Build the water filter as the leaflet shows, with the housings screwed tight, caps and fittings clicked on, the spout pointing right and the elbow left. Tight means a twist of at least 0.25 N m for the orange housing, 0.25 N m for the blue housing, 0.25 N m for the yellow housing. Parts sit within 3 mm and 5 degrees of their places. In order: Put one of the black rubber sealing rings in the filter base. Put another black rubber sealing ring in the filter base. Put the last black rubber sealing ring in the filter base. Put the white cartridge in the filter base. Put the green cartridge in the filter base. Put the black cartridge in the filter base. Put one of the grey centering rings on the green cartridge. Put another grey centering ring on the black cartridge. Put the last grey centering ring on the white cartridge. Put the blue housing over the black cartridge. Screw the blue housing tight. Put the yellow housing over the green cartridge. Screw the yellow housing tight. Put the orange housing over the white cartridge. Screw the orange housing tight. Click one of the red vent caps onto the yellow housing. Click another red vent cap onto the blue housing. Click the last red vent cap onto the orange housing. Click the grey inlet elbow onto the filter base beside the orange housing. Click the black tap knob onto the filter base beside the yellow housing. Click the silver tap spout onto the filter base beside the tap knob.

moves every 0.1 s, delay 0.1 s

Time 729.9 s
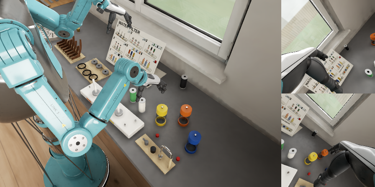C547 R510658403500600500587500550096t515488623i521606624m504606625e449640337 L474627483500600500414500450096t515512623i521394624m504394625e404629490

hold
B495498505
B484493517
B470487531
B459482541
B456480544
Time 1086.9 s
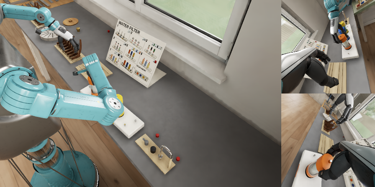C547 R433695466500600500477500597049t514512624i525575625m507576625e469655377 L395675508500600501401500517062t515492625i524415626m506415626e301617508

R500502501500520500500
R500502501500519500500t504529495m499487497
R500502501500519499500
R500503501500520499500
R500502501500520500500
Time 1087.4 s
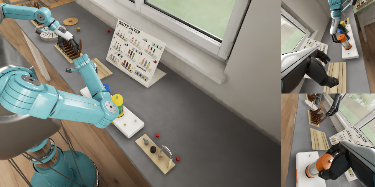C547 R433695466500600500512500599049t514512624i525575625m506576625e464660378 L395675508500600501401500517062t515492625i524415626m506415626e301617508

R500502501500520500500
R500502501499519500500
R500502501499519499500
R500502501500520499500
R500502501500520500500
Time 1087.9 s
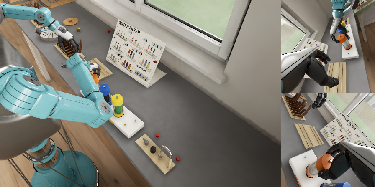C547 R433695466500600499545501589049t515511624i524575625m506576625e456665381 L395675508500600501401500517062t515492625i524415626m506415626e301617508

R500503500500520500500
R500502501500520499500
R500502501500520499500
R500502500500519500500
R500502500500519500500
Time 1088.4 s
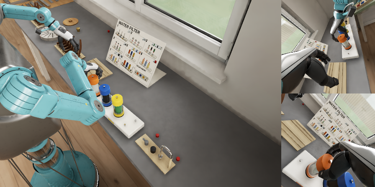C547 R433695466500600500574500567049t514512624i524575625m506576625e448668386 L395675508500600501401500517062t515492625i524415626m506415626e301617508

R500502501499520500500
R500502501499520500500
R500502500500519499500
R500502500500519499500
R500502501500520500500
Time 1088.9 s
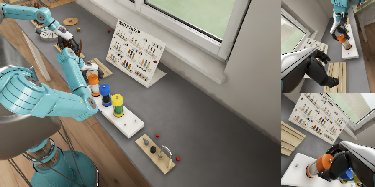C547 R434695466500600500591500541049t514512624i524575625m506576625e439668392 L395675508500600501401500517062t515492625i524415626m506415626e301617508

R500502501499516500500
R500502500
hold
hold
R500500500500500500500t505530494i497488498
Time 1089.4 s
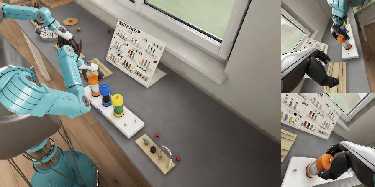C547 R434695466500600499598500518049t514512624i524575625m506576625e432669395 L395675508500600501401500517062t515492625i524415626m506415626e301617508

hold
hold
hold
hold
hold
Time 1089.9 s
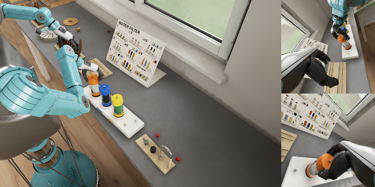C547 R434695466500600499598500518049t516512624i523576625m506576625e431669395 L395675508500600501401500517062t515492625i524415626m506415626e301617508

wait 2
Rt502528495i499488498
R500501500t501513499i499494500m501494499e493503499
R499502500t500499500i500501500m500500501e487505497
Rm500501500
R499501500t500499500i500502500m500501500
R499501499t500498500i500502500m500502499
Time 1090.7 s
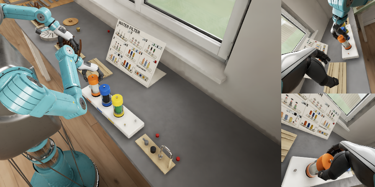C547 R434695466500600499598500518053t515510624i523578625m506578626e428670394 L395675508500600501401500517062t515492625i524415626m506415626e301617508

Rt500497500i500503500m500503500
Rt500493500i500510500m500510500
Rt500491500i500514500m500514500
Rt500493500i500511500m501511499
Rt500497500i500505500m501505499
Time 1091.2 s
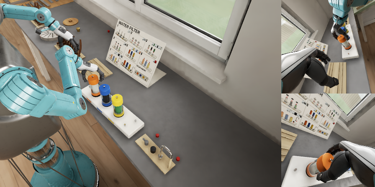C547 R433695465500600499598500518074t515502624i523591626m506591626e428670394 L395675508500600501401500517062t515492625i524415626m506415626e301617508

hold
R500500500500497500500
R500500500500491500500e512500495
R500500500500483500500e527498492
R501499500500475500500e541494489
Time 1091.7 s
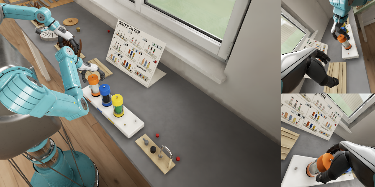C547 R433695465500600499597500523078t515500624i523593626m507593625e430670393 L395675508500600501401500517062t515492625i524415626m506415626e301617508

R501500500500470500500e544492486
R500500500500469500500
R499500499500469501500
R500500500500469501500
R501500500500469501500e527491483
